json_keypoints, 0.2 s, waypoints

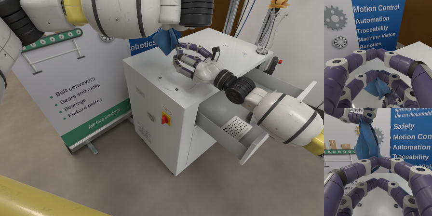R 912 161 998, 52 85 9, 85 -53 0, 0, tips 30 -9 235, 29 14 235, -29 8 236, -29 -11 235. L 907 212 1161, 85 40 -34, 43 -90 0, 0, tips 29 7 236, 29 -12 236, -29 -13 236, -29 12 235. Camera 149 23 1398, 67 20 -71, 29 -96 0
{"right": {"points": [849.3, 59.2, 987.8, 903.7, 166.2, 998.4, 920.7, 155.6, 998.4], "thumb": [29.9, -8.9, 235.4], "index": [29.5, 13.6, 235.4], "middle": [-29.5, 8.4, 235.6], "ring": [-29.5, -11.1, 235.1]}, "left": {"points": [805.2, 164.1, 1201.7, 911.5, 203.4, 1160.9, 902.9, 221.5, 1160.9], "thumb": [29.3, 7.4, 235.6], "index": [29.5, -11.9, 236.1], "middle": [-29.5, -13.1, 235.8], "ring": [-29.5, 11.5, 235.3]}}

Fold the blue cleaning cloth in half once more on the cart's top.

{"right": {"points": [849.3, 59.3, 988.8, 903.6, 166.2, 999.4, 920.7, 155.7, 999.4], "thumb": [29.6, 7.9, 227.6], "index": [29.5, -9.8, 224.7], "middle": [-29.5, -14.3, 224.6], "ring": [-29.5, 11.4, 224.6]}, "left": {"points": [804.5, 165.6, 1201.7, 911.4, 203.0, 1160.9, 903.1, 221.2, 1160.9], "thumb": [29.3, -9.3, 227.7], "index": [29.5, 13.1, 224.2], "middle": [-29.5, 11.0, 224.8], "ring": [-29.5, -11.8, 224.7]}}
